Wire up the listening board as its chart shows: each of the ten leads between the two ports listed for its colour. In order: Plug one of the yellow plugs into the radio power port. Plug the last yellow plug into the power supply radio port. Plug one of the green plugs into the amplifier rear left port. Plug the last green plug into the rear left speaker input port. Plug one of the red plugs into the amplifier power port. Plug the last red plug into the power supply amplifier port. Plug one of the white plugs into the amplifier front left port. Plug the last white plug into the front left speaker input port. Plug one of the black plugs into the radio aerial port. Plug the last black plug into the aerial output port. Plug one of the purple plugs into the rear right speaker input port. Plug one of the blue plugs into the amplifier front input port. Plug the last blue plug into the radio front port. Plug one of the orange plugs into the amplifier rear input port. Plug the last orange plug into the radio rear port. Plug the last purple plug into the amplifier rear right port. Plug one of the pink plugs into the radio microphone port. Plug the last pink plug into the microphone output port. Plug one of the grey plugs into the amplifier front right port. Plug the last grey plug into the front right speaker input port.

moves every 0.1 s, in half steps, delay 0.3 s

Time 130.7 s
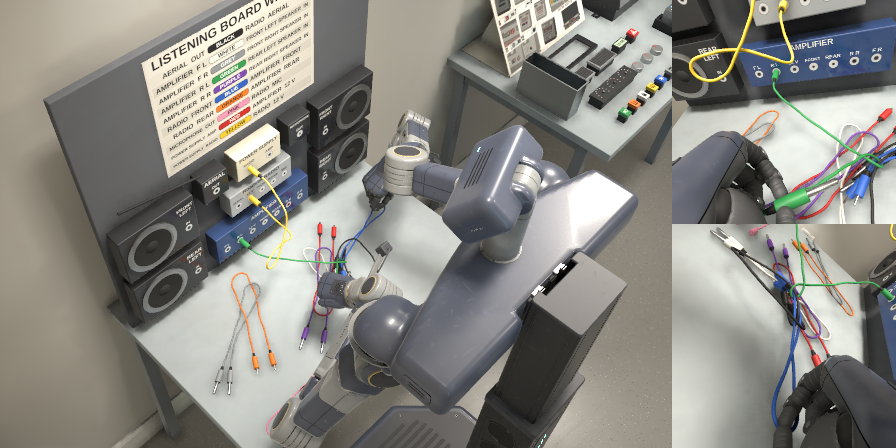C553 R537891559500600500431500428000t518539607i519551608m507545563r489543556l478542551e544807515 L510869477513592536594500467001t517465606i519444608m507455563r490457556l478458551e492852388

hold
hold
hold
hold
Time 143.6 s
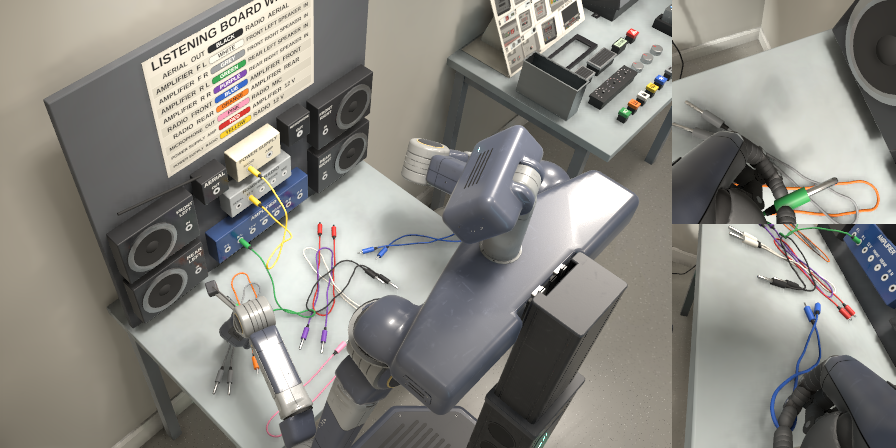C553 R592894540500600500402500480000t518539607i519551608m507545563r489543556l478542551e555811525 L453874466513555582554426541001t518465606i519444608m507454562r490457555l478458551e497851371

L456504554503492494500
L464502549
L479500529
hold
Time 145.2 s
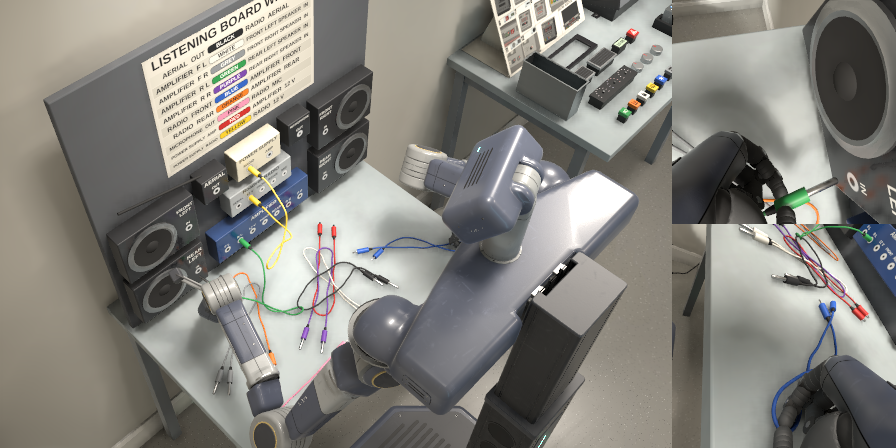C553 R590900535500600500402500480000t518539607i519551608m507545563r489543556l478542551e554814523 L440875482509548587540418541001t518465606i519444608m507454562r490457555l478458551e484846382

Rt502512492i502491493m500500502r500499502l500499501
Rt501500498i500504498m500500504r501498506l501499503
Rt500490499i498514500m500498508r501497506l501498507
Rt500488500i498515500m500499509r500499507l501498506 Lt501484492i504517488
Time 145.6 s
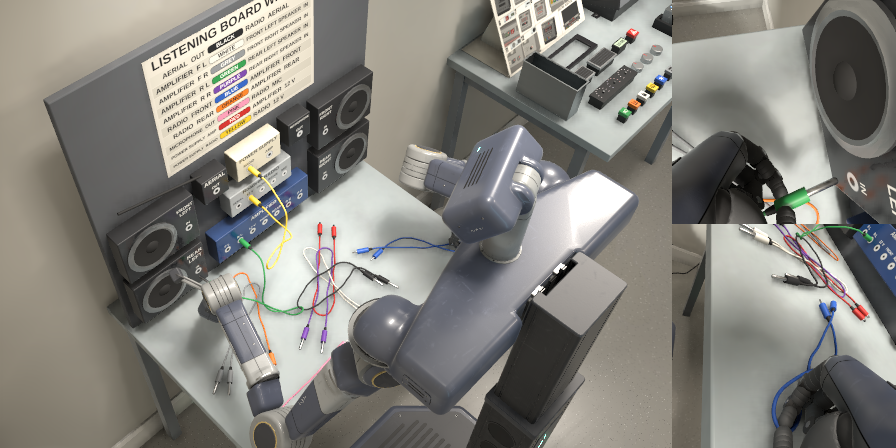C553 R590900535500600500402500480000t518539607i519551608m507545563r489542556l478542551e554814523 L440875482509548587540418541001t518465606i519444608m507454562r490457555l478458551e484846382

Ri498511501
Rr500501503l500500502
Rt500499500i500500501
Ri500499500r500500501l500500501
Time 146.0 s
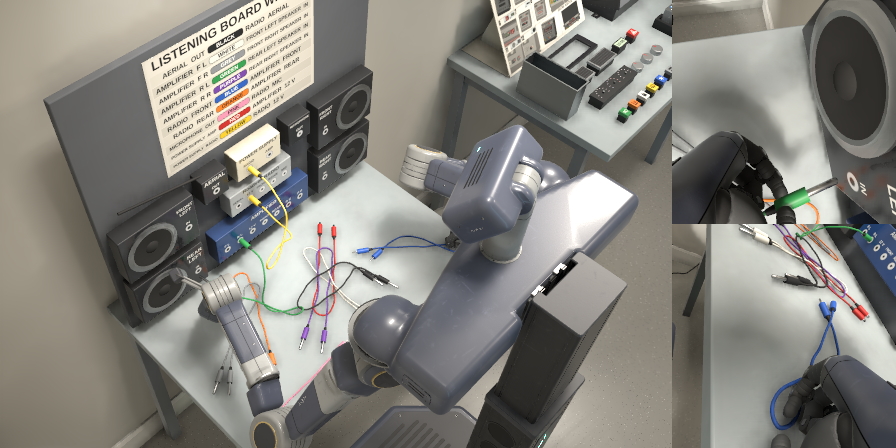C553 R590900535500600500402500480010t518529606i518565607m507543572r490540564l479539558e554814523 L440875482509548587540418541001t518465606i519444608m507454562r490457555l478458551e484846382

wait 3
R500496500
R500478500
R496460498498502498500
R483446496491510495500e473460493
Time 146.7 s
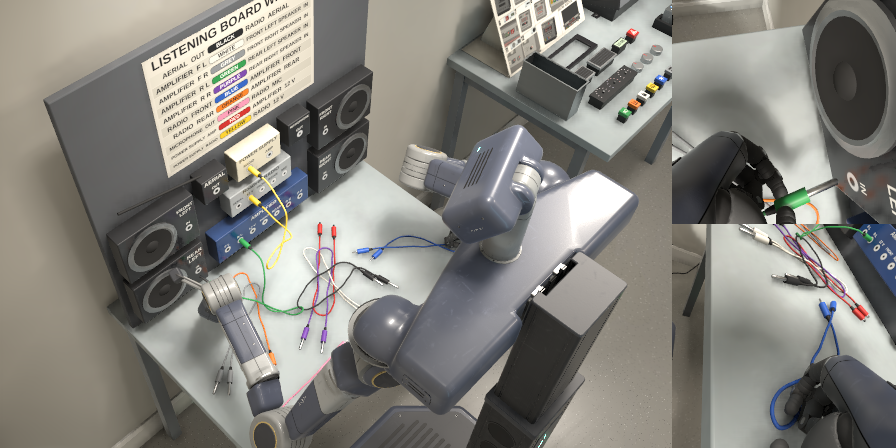C553 R590900535500600500402500480013t518527606i517566608m507543574r490540566l479539560e554814523 L440875482509548587540418541001t518465606i519444608m507454562r490457555l478458551e484846382

R471438495483520492500e464446488
R461438495477526491500e462440482
R455444493476526489500
R451448492476526489500
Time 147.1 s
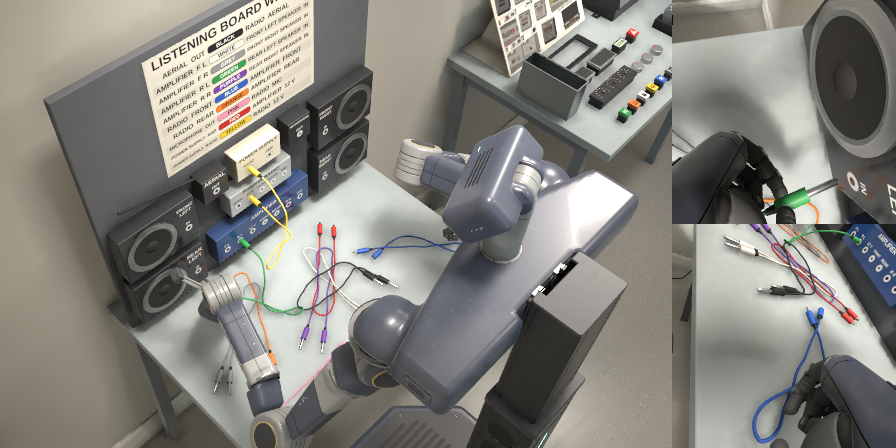C553 R588891534502600496401502486013t518527606i517566608m507543574r490540566l479539560e551809522 L440875482509548587540418541001t518465606i519444608m507454562r490457555l478458551e484846382

R449450492476526489500
R447450492476526489500
R445452493476528489500
R442454491475528489500e477448462
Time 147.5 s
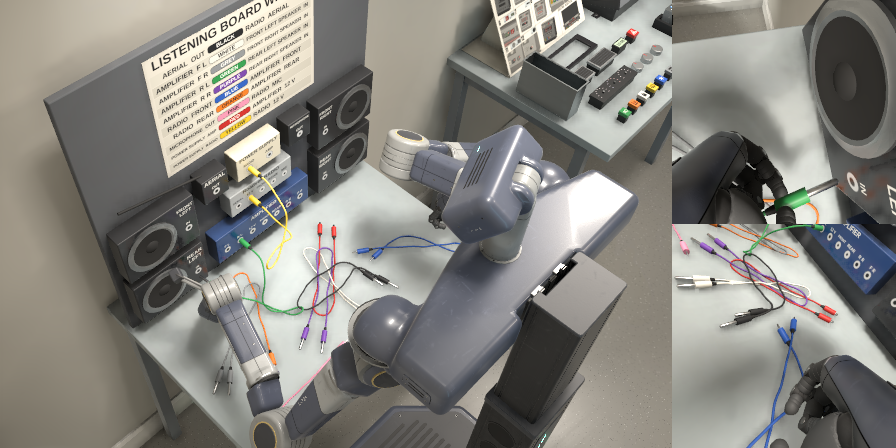C553 R578878532508597477401509505013t518527606i517566608m507543574r490540566l479539560e542797516 L440875482509548587540418541001t518465606i519444608m507454562r490457555l478458551e484846382

R442456491475526489500
R445456493476526489500
R445454493476528489500
R442454491477528491500
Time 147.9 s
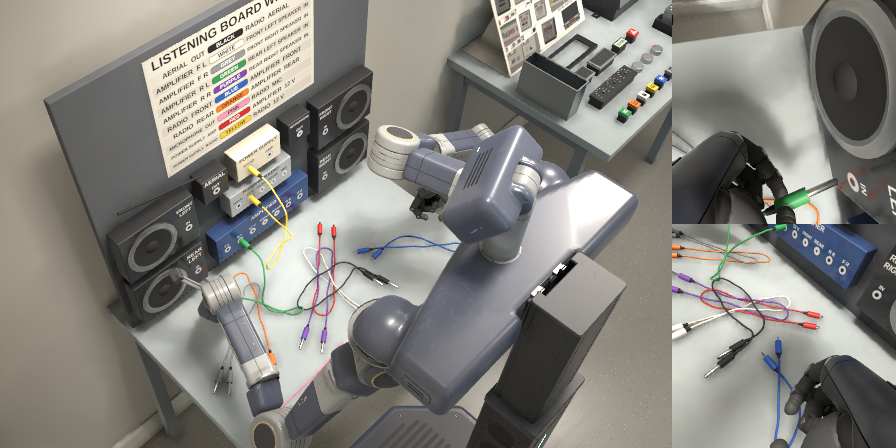C553 R565868530510590458405521522013t518527606i517566608m507543574r490540566l479539560e536786508 L440875481509548587540418541001t518465606i519444608m507454562r490457555l478458551e484846382

R442456491477526491500
R444456491475526493500e497460476
R444456491475528495500
R442454491475528495500
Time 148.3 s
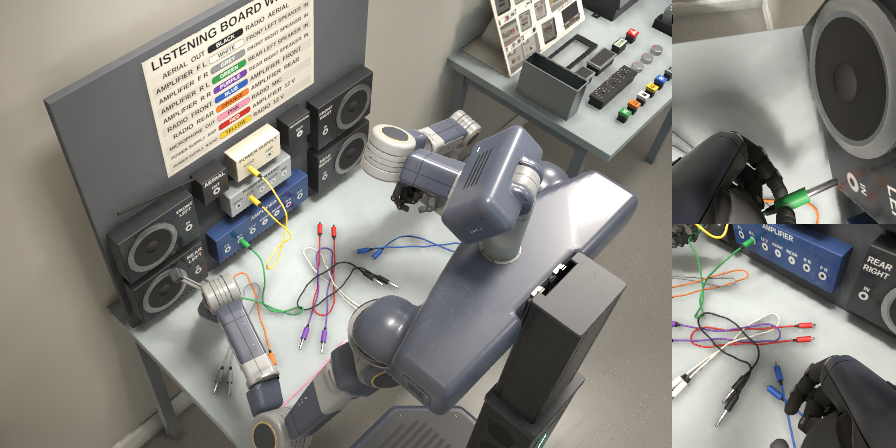C553 R552858527507581441413533536013t518527606i517566608m507543574r490540566l479539560e532777499 L440875481509548587540418541001t518465606i519444608m507454562r490457555l478458551e483846382

R444454491475528495500
R444454491475528497500
R444456491475528497500 Lt500484491
R444456491473528497500
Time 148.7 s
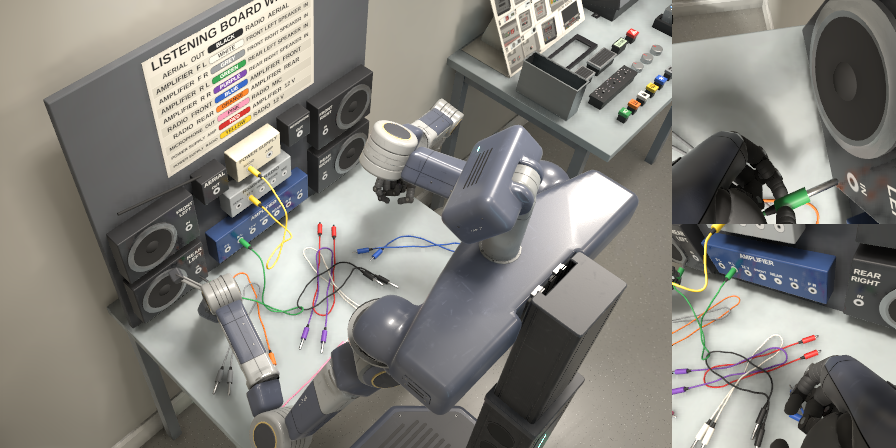C553 R539847525497568427423545545013t518527606i517566608m507543574r490540566l479539560e531769493 L440875481509548587540418541001t518465606i519444608m507454562r490457555l478458551e484846382

R444456491473528497500
R444456491475528497500e499488478
R449458492477526497500e493504473 Lt501488494i503514490
R469472494486516498500e492512483 Lt500493497i502510493
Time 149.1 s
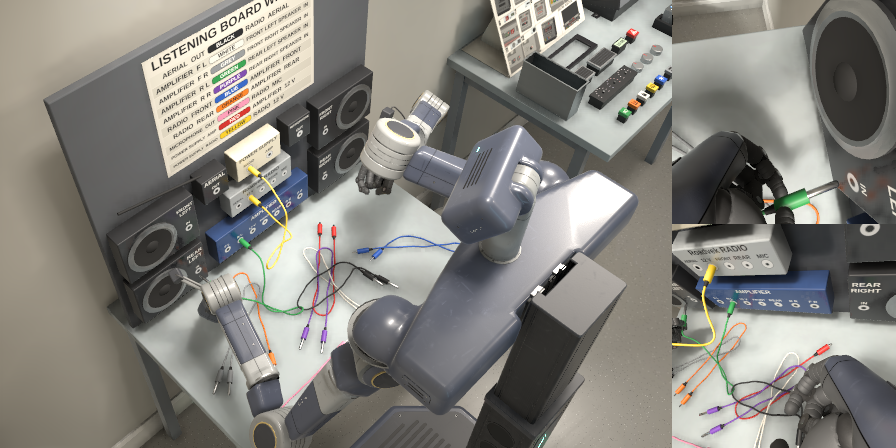C553 R526837522482553417435557551013t518527606i517566608m507543574r490540566l479539560e532763489 L440875481509548587540418541001t516465606i519444608m507454562r490457555l478458551e484846382

Lt500494497i502509494
hold
hold
hold
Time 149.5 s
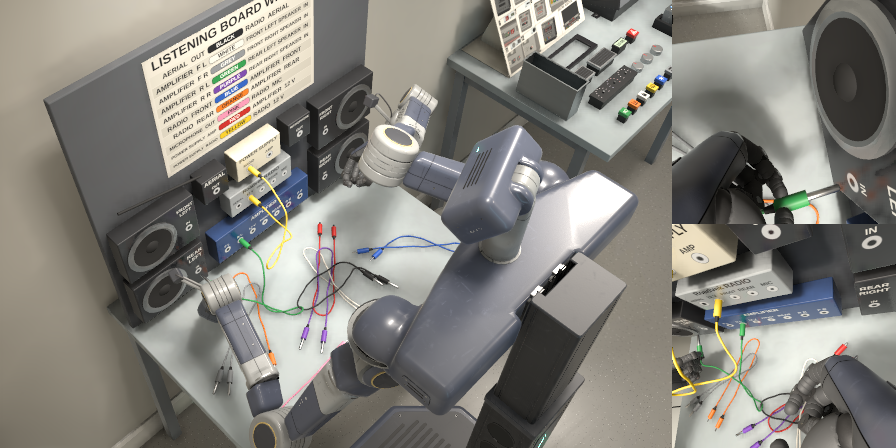C553 R516830521471543415444565552013t518527606i517566608m507543574r490540566l479539560e531763483 L440875481509548587540418541001t516466606i519444608m507454562r490457555l478458551e484846382

R502500500
hold
R502500502
hold
hold
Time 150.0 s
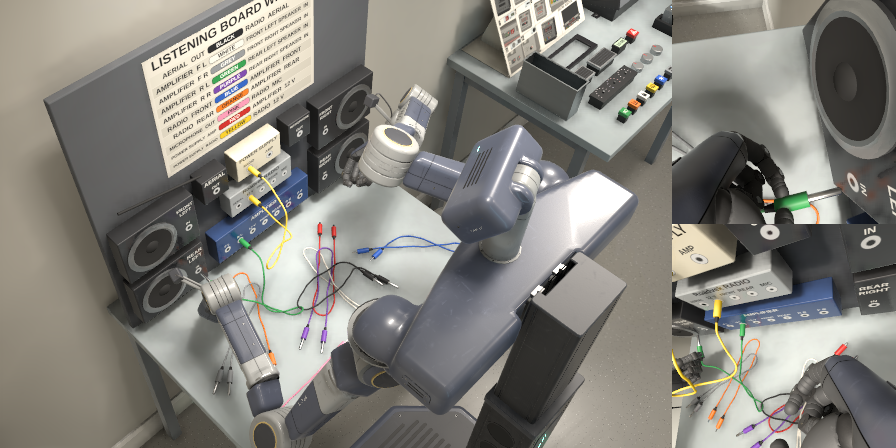C553 R516830521471543415444565552013t518527606i517566608m507543574r490540566l479539560e531763483 L440875481509548587540418541002t515466606i520444608m507454562r490457555l478458551e484846382

hold
L502500500505502489500
L502500500511506476500t502493497i501508495
L500500498515508472500
L500500498515508472500
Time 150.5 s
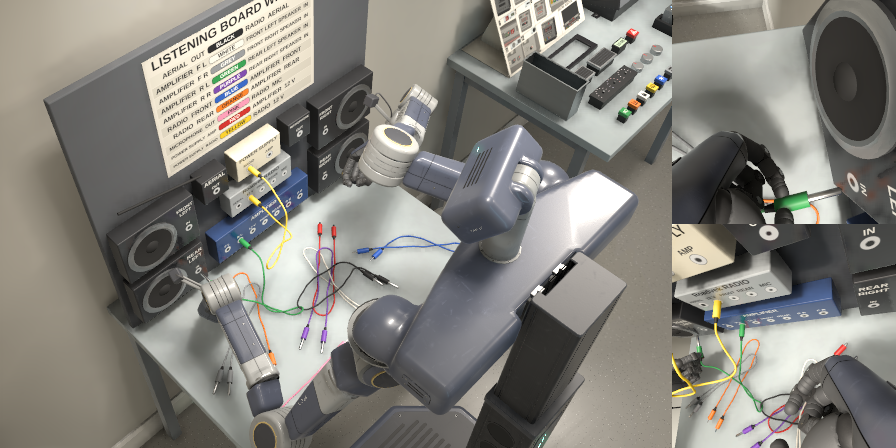C553 R516830521471543415444565552013t518527606i517566608m507543574r490540566l479539560e531763484 L440875482511547588537416540002t515466606i520444608m507454562r490457555l478458551e484846382

L502498500515508470500e486492504
L502498502515508470500
L502498500515508472500
L504500500515508472500
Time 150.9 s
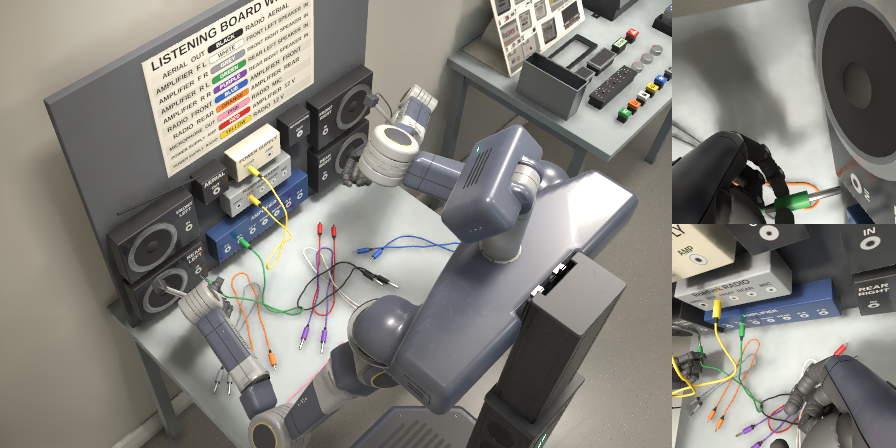C553 R516830521471543415444565552013t518527606i517566608m507543574r490540566l479539560e531763484 L440875482523535591522407530002t516466606i520444608m507454562r490457555l478458551e483845382

L502500500515508472500
L502500500515508472500
L502500500515506472500
L502500502515506474500
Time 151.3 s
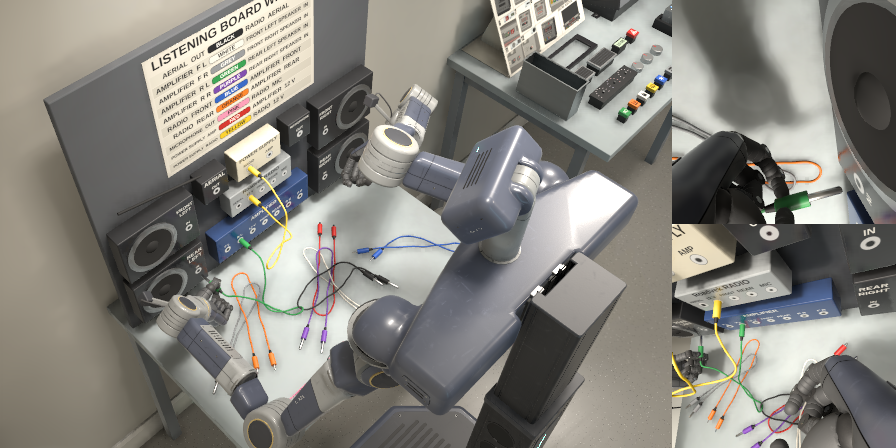C553 R516830521471543415444565552013t518527606i517566608m507543574r490540566l479539560e531763484 L441874482535518592502402518002t516466606i520444608m507454562r490457555l478458551e481844384

L502498500508504485500
hold
hold
L504498500500500500500
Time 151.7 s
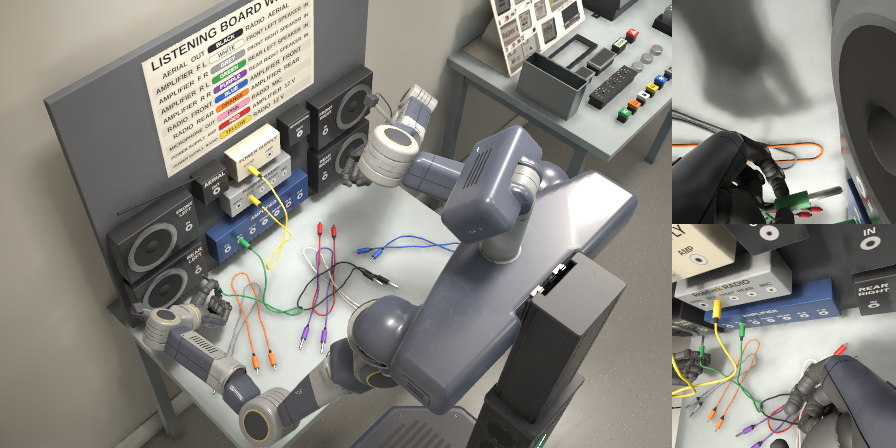C553 R516830521471543415444565552013t518527606i517566608m507543574r490540566l479539560e531763484 L441874482541500591483402507002t516466606i520444608m507454562r490457555l478458551e478843389

hold
L498500504502502500500t503493497
L495500509504502500500
L493498511504502500500
L491496509
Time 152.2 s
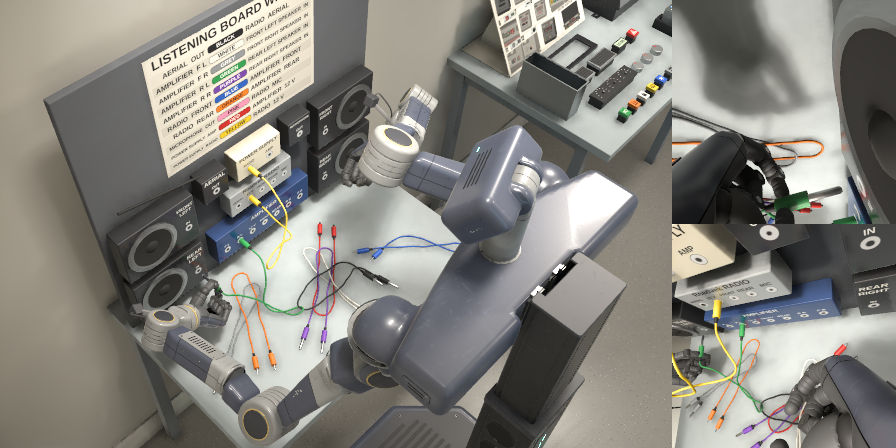C553 R516830521471543415444565552013t518527606i517566608m507543574r490540566l479539560e531763484 L441874482541499591482402507002t516466606i520444608m507454562r490457555l478458551e478842389

L491496509
L491498509
L488498514
L482498518
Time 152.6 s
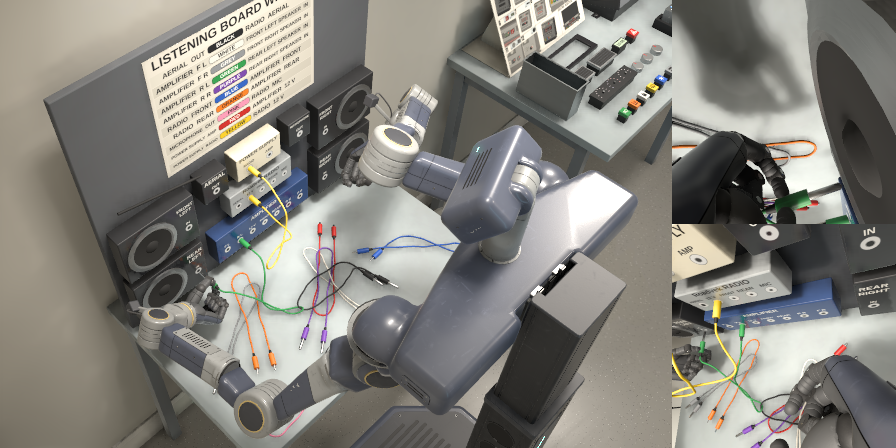C553 R516830521471543415444565552013t518527606i517566608m507543574r490540566l479539560e531763484 L438874484542497590482402505002t517466607i520444608m507454562r490457555l478458551e476841392

L486498518t502491496i500509495
L486496516t503491495i500510494
L488496514t504489494i502511493
L487494512t505487494i503513492
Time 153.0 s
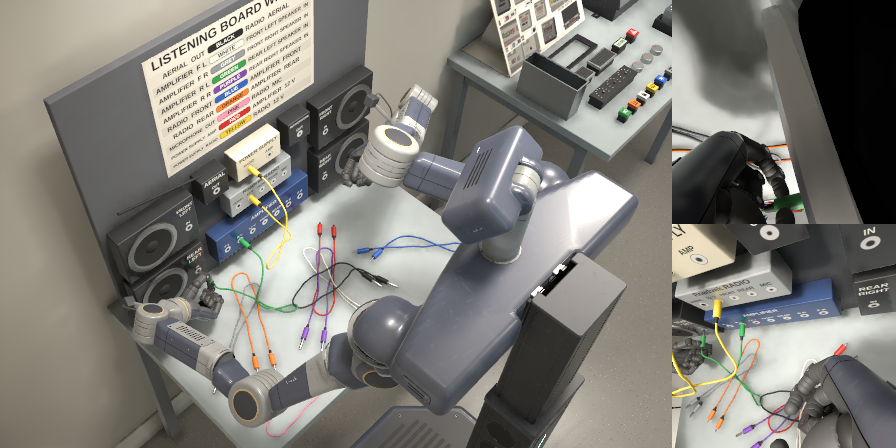C553 R516830521471543415444565552013t518527606i517566608m507543574r490540566l479539560e531763484 L436874487543497590482402505002t516466606i520444608m507454562r490457555l478458551e473838396

L485494512t505486493i503514491
L484494514t506484491i504516489
L484494514t506483491
L485494512
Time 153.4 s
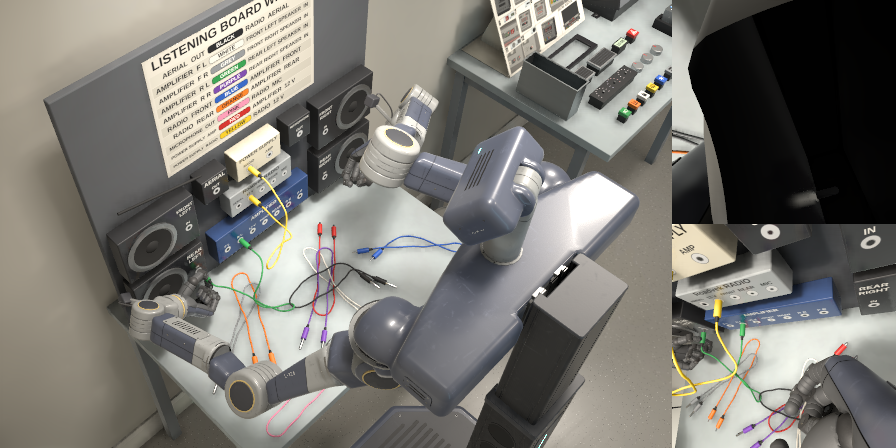C553 R517830521471543415444565552013t518527606i517566608m507543574r490540566l479539560e531763484 L434873489543497590482402505001t515465606i519444608m507454562r490457555l478458551e471835399

hold
L491494507t505484490
L491494507
hold
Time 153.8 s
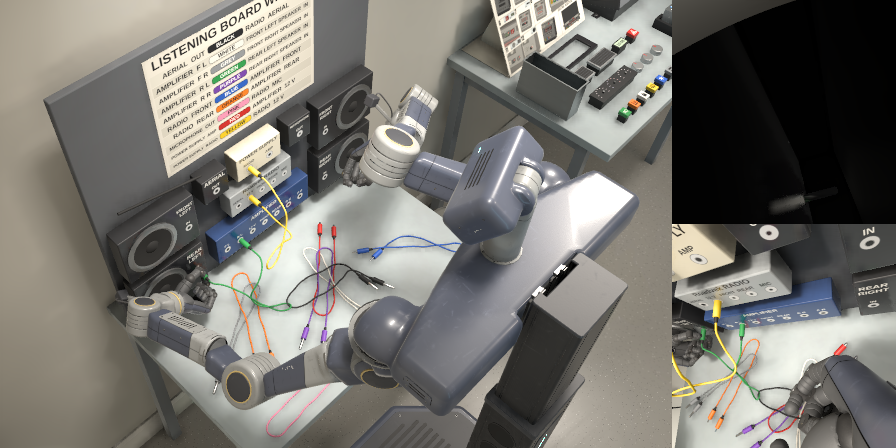C553 R517830521471543415444565552013t518527606i517566608m507543574r490540566l479539560e531763484 L432873490543497590482402506001t514465606i519444608m507454562r490457555l478458551e469833403

L493494505
L496496502
L502496498
R502500500 L505498495e502500486
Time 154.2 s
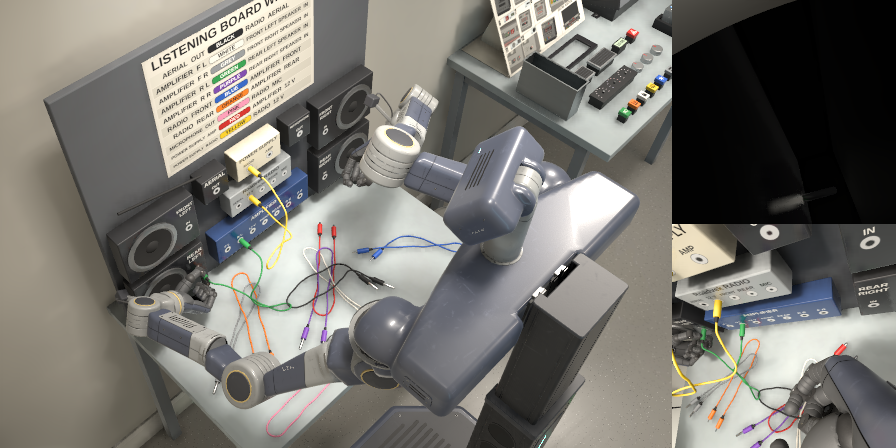C553 R516830521471543415444565552013t518527606i517566608m507543574r490540566l479539560e531763484 L432873491543497590482402506000t514464605i518443608m507454562r490457555l478458551e469833403

L509498493
L509498493
hold
hold
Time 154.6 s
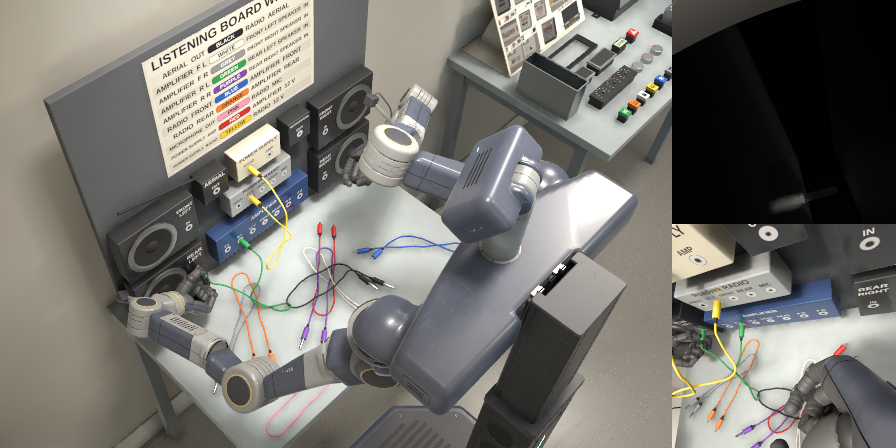C553 R516830521471543415444565552013t518527606i517566608m507543574r490540566l479539560e531763484 L432873490542497591482402505001t515465606i519444608m507454562r490457555l478458551e470834400

R505496495500502502500 Lt502491495i502509495
R507496493 Lt499500500i500501500
L505500495t500502500i500499500
L505498495t500503500i499497500
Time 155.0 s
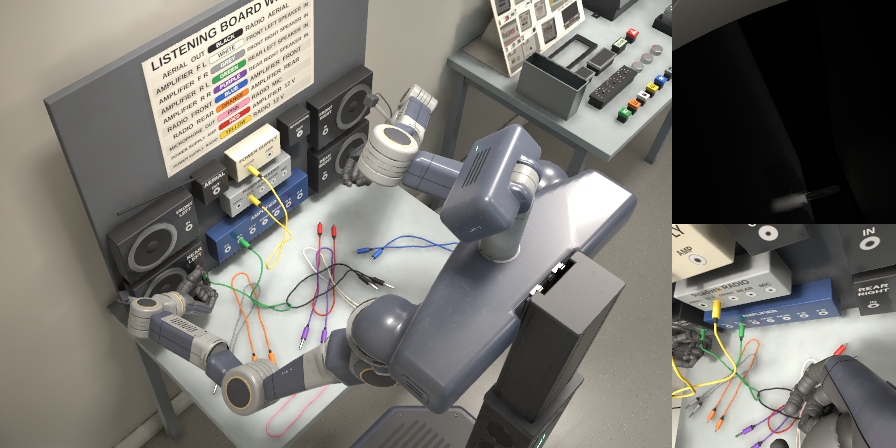C553 R516830521470543415444565552013t518527606i517566608m507543574r490540566l479539560e531763483 L432873490542497591482402505001t516465606i519444608m507454562r490457555l478458551e470834400

L502492486t500504499i500497499
L496484470t500507501i499491499m500501503r500501502l500501501
L493476455500502502500t501504500i499492499m500502507r500502506l501503503
L496472446503508506500m500502507r500501504l500501504
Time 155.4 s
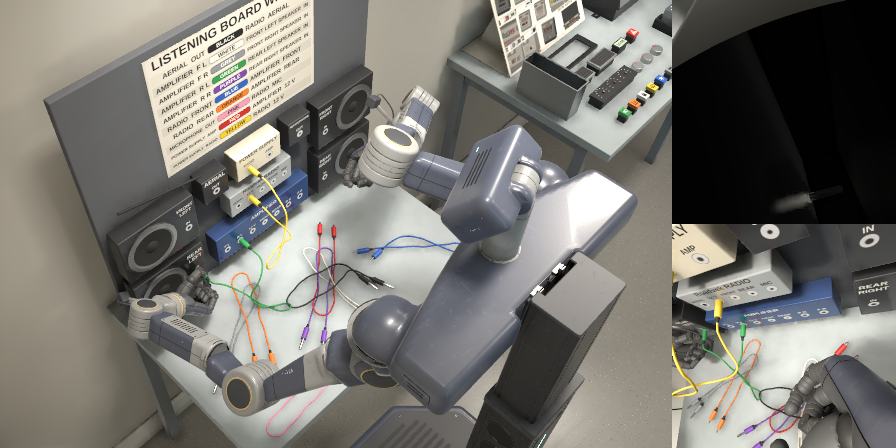C553 R517830520470543415444564552013t518527606i517566608m507543574r490540566l479539560e531762483 L433873489543497590482402505005t516468606i518441608m507454562r490457555l478458551e470834399

L503476441505520509500i500499500m500501507r500503504l500501503
L511478440508530513500m500500505r500501505l501501505
L519482443510532517500t501500500m500500504
L528486444510534517500r500499503l501500504
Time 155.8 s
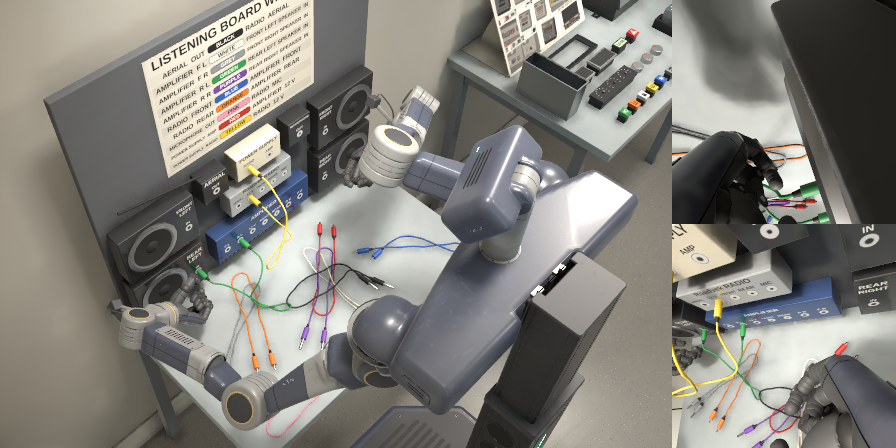C553 R517830520470543415444564552013t518527606i517566608m507543574r490540566l479539560e531763483 L431868479546497589485401505013t517473606i517433607m507457569r490459560l478460554e471835393

L534488446508534517500r500500502l500500502
L536490449510534517500e501496474
L538494451510534517500
R502500502 L541494453510534517500
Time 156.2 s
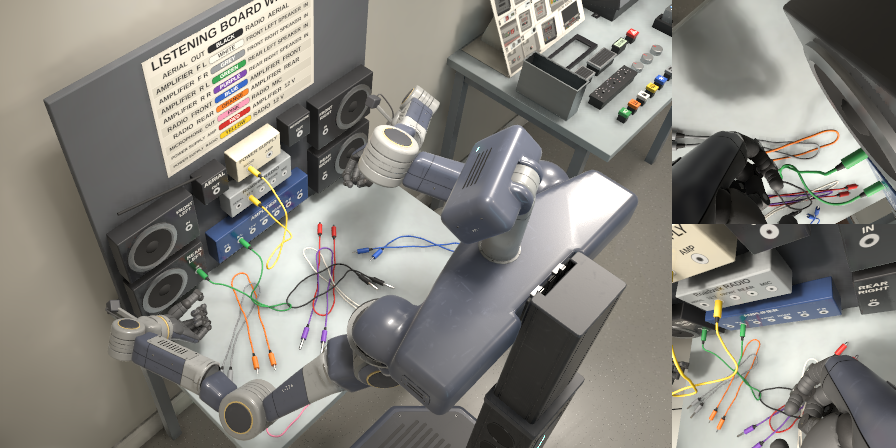C553 R517830520470543415444564552013t518527606i517566608m507543574r490540566l479539560e531763483 L436865466567499575498400500013t517473606i518433607m507457574r490460565l479461559e470834388

L545496454508534515500
L545496456508532515500
L548498460510532517500e513506472
L550500462510534517500e508496463
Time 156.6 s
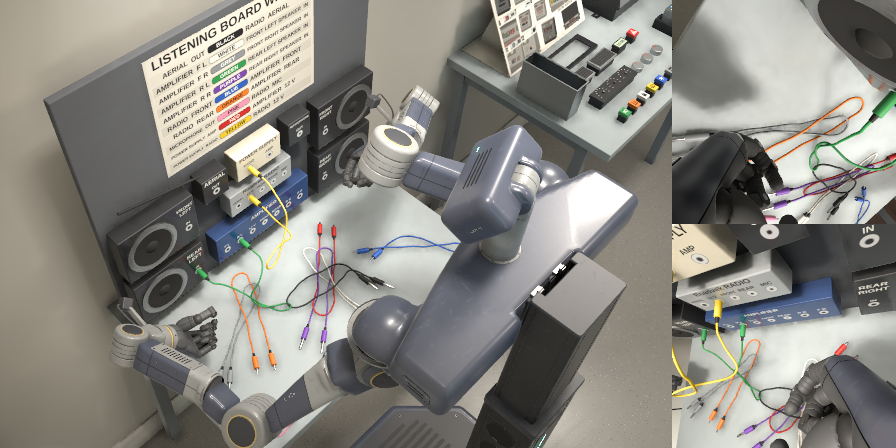C553 R517830520470543415444564552013t518527606i517566608m507543574r490540566l479539560e531763483 L445864454583504556510401492013t517473606i518433607m507457574r490460566l479461560e472834382

L553500468508534517500e503488459
L555500473508534517500e501482460
L560500481508534517500e499480462
L563502490510532517500e498480468
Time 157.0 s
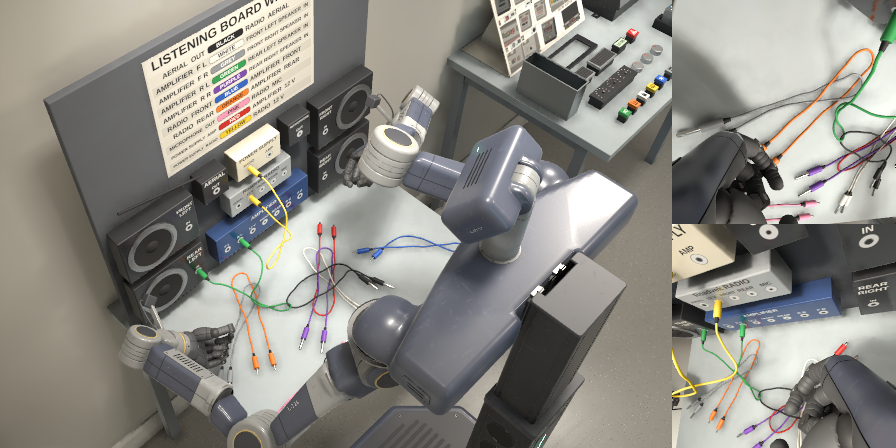C553 R517830520470543415444564552013t518527606i517566608m507543574r490540566l479539560e531763483 L456865445593512534519404482013t517473606i518433607m507457574r490460566l479461560e475836375

L563502501510532515500e500490484
L562504511508534515500
L561506521508534517500
R502500502 L558504527510532517500
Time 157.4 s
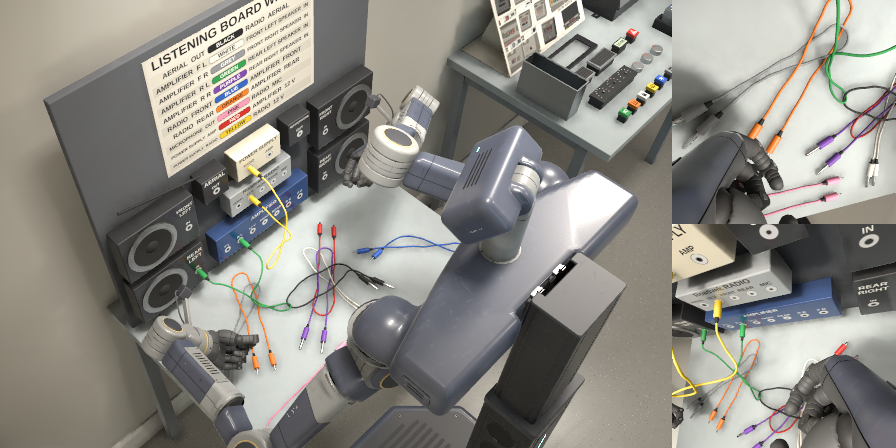C553 R517830520470543415444564552013t518527606i517566608m507543574r490540566l479539560e531763483 L469866441597523511525408470013t517473606i518433607m507457574r490460566l479461560e476832366

L554504534510532517500
L553504538508532517500e482496532
L549506542508532517500e477492541
L548506545510532517500e477492547
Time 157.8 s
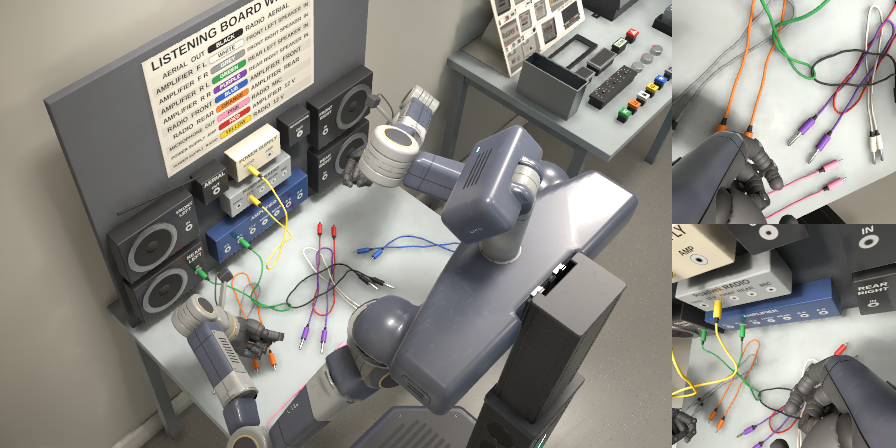C553 R516830521470543415444564552013t518527606i517566608m507543574r490540566l479539560e531763483 L481868445593535489527414457013t517473606i518433607m507457574r490460566l479461560e476833368

L546504545510532517500
L546504545510532517500
L546506547514530512500
L546506547517530510500
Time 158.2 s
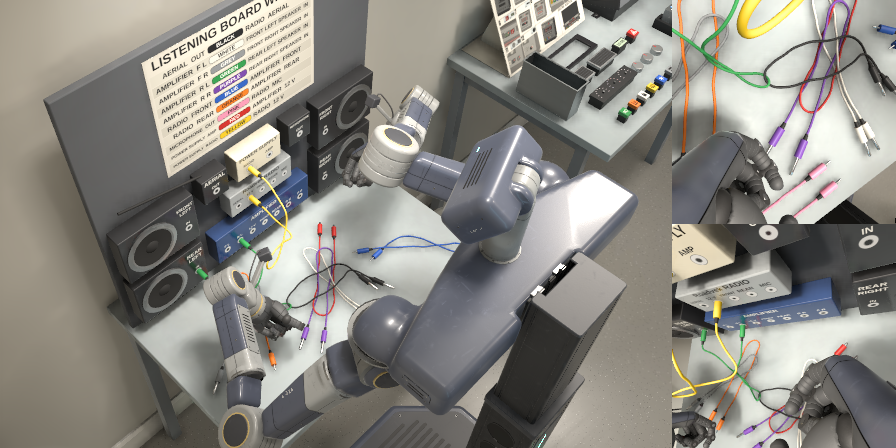C553 R516830521470543415444564552013t518527606i517566608m507543574r490540566l479539560e531763483 L491870453582548469525421445013t517473606i518433607m507457574r490460566l479461560e471832376

L546506545523528507500
L546506545525526503500
L546506545527526503500
R502500500 L544506545527528503500
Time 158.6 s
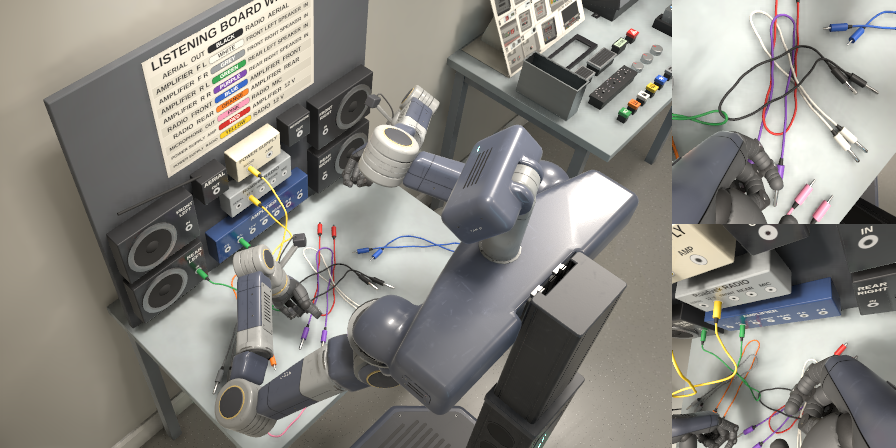C553 R517830521470543415444564552013t518527606i517566608m507543574r490540566l479539560e531763483 L500871463568559457517430431013t517473606i518433607m507457574r490460566l479461560e468831388

L546506545527528503500
L546506547527526503500
R502498500 L544506547527526503500
L542506547525526503500
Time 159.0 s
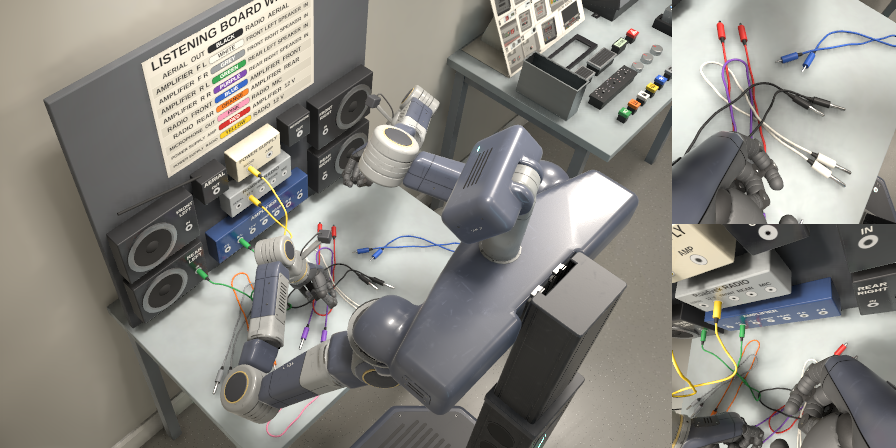C553 R517830521470543415444564552013t518527606i517566608m507543574r490540566l479539560e531763483 L509873474558569456502445417013t517473606i518433607m507457574r490460566l479461560e470834396

L540508548525528503500
L538510550527528503500
L534510552526526501500
L529510553526526501500e509496543
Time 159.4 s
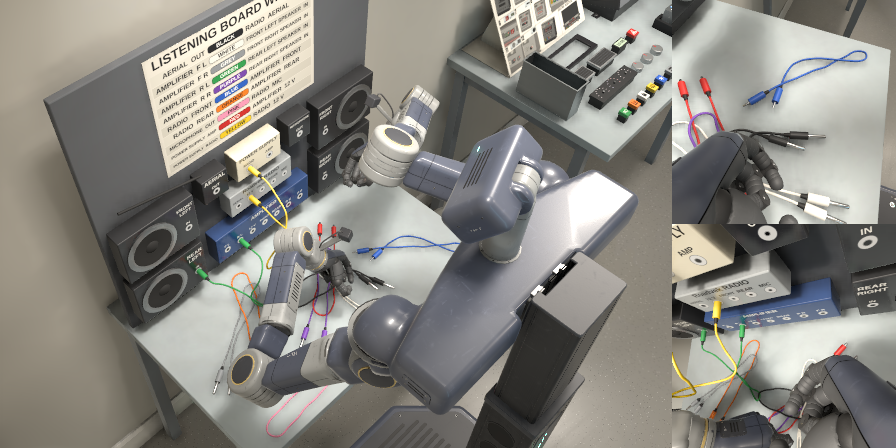C553 R517830521470543415444564552013t518527606i517566608m507543574r490540566l479539560e531763483 L518875484547578459485461409013t517473606i518433607m507457574r490460566l479461560e472835405

R500500500500498498500 L515512557527526503500
L501514556527526503500
R502500500500500500500 L482516551527528503500
L467518544527528503500
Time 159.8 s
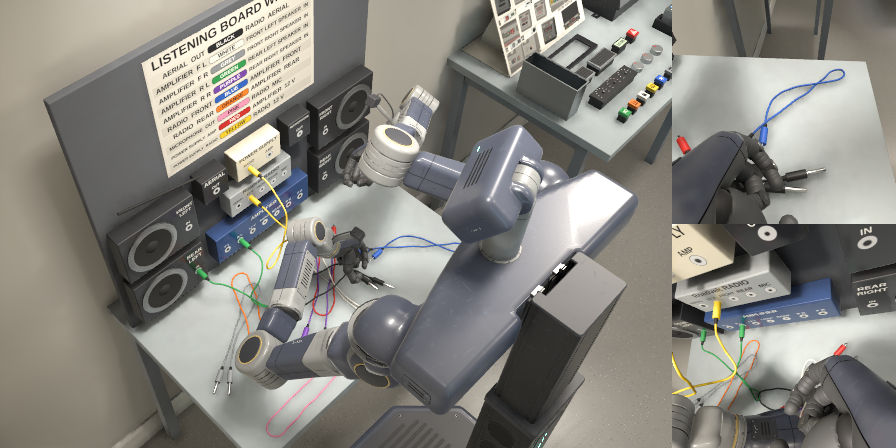C553 R517830521470543415444565552013t518527606i517566608m507543574r490540566l479539560e531763483 L524878497538586466466479409013t517473606i518433607m507457574r490460566l479461560e474835414

R502498498 L464528537525524503500
L469536528520518502500
L484524514512510501500
hold
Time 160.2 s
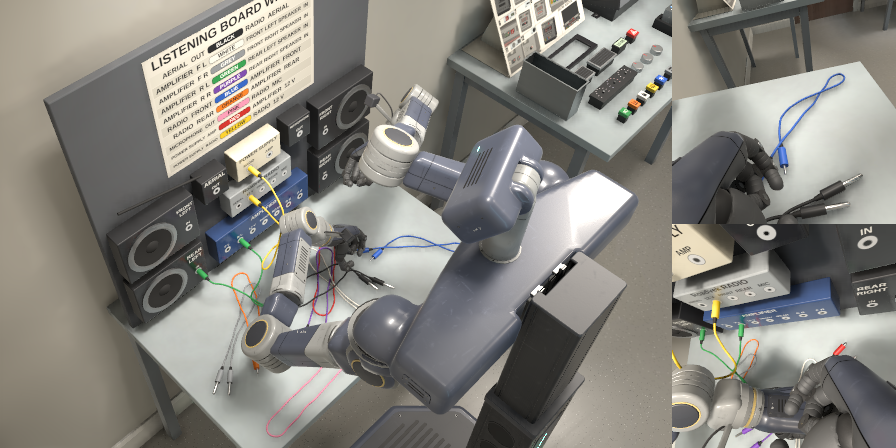C553 R517830521470543415444565552013t518527606i517566608m507543574r490540566l479539560e531763484 L517884509529593477446496416013t517473606i518433607m507457574r490460566l479461560e478834424

hold
L500500498
hold
hold
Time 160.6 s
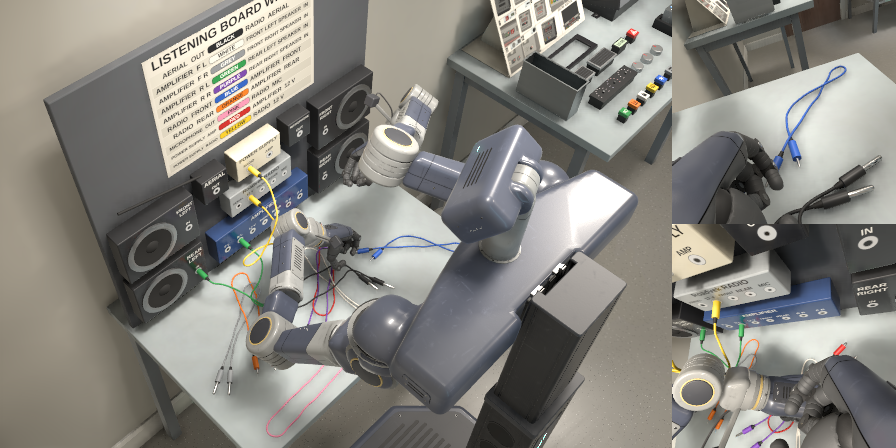C553 R516830521470543415444565552013t518527606i517566608m507543574r490540566l479539560e531763483 L515887511528594481442501419013t517473606i518433607m507457574r490460566l479461560e479835425

hold
hold
L502496500
R502498496
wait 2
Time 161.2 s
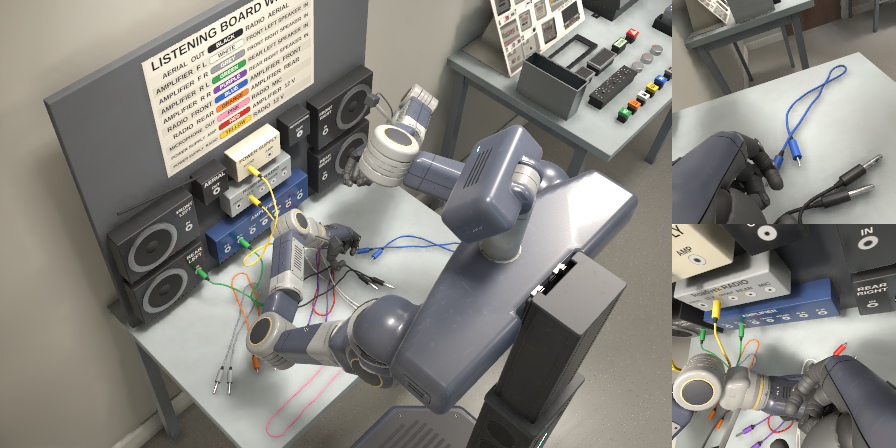C553 R516830521470543415444565552013t518527606i517566608m507543574r490540566l479539560e531763484 L515887511528594481442501418013t517473606i518433607m507457574r490460566l479461560e479835425

hold
hold
L510510497503490508500
L520522496506478513500e499514472
L521526493506472513500
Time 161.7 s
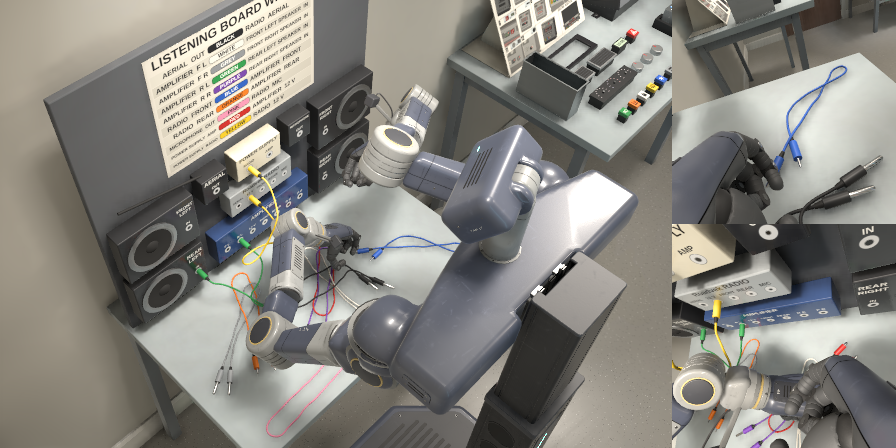C553 R516830521470543415444565552013t518527606i517566608m507543574r490540566l479539560e531763483 L515887511528594481442501418013t517473606i518433607m507457574r490460566l479461560e479835425

L517526494508472513500
L514528496508474513500
L512528499506478513500
L508526499503488508500
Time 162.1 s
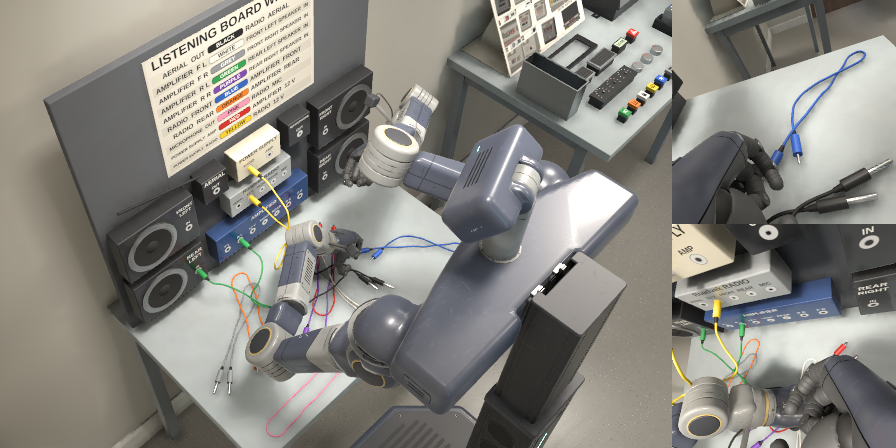C553 R517830521470543415444565552013t518527606i517566608m507543574r490540566l479539560e531763483 L518892511521597489458499409013t517473606i518433607m507457574r490460566l479461560e479839418

L506524497502496502500
L502520498
L500516498
hold
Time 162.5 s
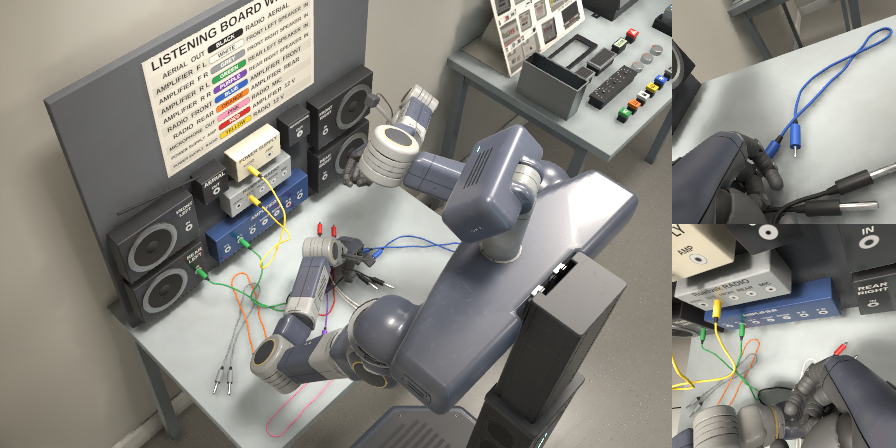C553 R517830521470543415444565552013t518527606i517566608m507543574r490540566l479539560e531763483 L520898511517598494468499405013t517473606i518433607m507457574r490460566l479461560e481841415

hold
hold
hold
hold
